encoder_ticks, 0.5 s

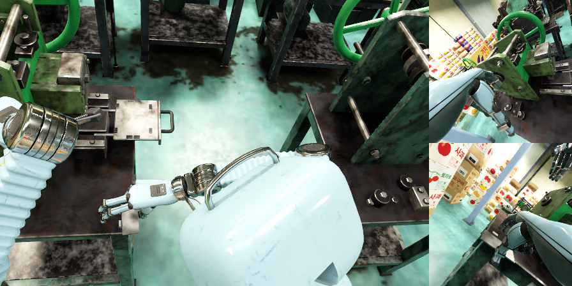R joints 20 62 -38 124 41 -21 10, 467 -74 9, 17 20 -97, 63 74 26, 91, tips 12 47 127, 25 154 127, 6 154 127, -9 63 72, -20 61 63. L joints 85 36 -26 109 38 -115 53, 610 51 340, 0 0 -100, -100 0 0, 108, tips 16 -23 126, 25 -155 127, 7 -155 127, -11 -156 122, -28 -156 103. Torso joints 255. Camera 141 185 919, 27 -54 -79, -77 -62 16
2276,2753,1617,3456,2520,1807,2159,91,12,47,127,25,154,127,6,154,127,-9,63,72,-20,61,63,3010,2460,1754,3289,2482,743,2655,108,16,-23,126,25,-155,127,7,-155,127,-11,-156,122,-28,-156,103,255

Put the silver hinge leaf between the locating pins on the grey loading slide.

2272,2746,1620,3455,2512,1808,2158,79,16,47,127,26,142,127,7,142,127,-9,63,72,-20,61,63,3010,2460,1754,3289,2482,743,2655,108,16,-23,126,25,-155,127,7,-155,127,-11,-156,122,-28,-156,103,255
